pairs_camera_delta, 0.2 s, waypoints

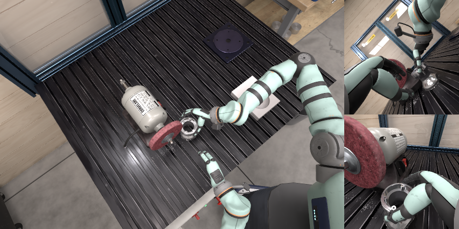R 66 46 917, -51 68 53, -61 -72 33, 69, tips 13 -1 104, 18 81 105, 3 80 106. L 119 161 840, -31 -28 91, 40 82 40, 34, tips 12 -16 105, 18 -63 105, 3 -63 105. Camera 943, -5 -37 -93

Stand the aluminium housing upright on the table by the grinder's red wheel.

R: position x=+18 y=-43 z=-27 rotation rx=+0.4 ry=+0.2 rz=-0.1 grip=+11 thumb thumb_x=-1 thumb_y=-11 thumb_z=-2 index index_x=+0 index_y=+7 index_z=-1 middle middle_x=+0 middle_y=+9 middle_z=-1 | L: position x=-10 y=-28 z=+12 rotation rx=+0.0 ry=+0.0 rz=-0.2 grip=+1 thumb thumb_x=+0 thumb_y=+0 thumb_z=+0 index index_x=+0 index_y=+0 index_z=+0 middle middle_x=+0 middle_y=+0 middle_z=+0
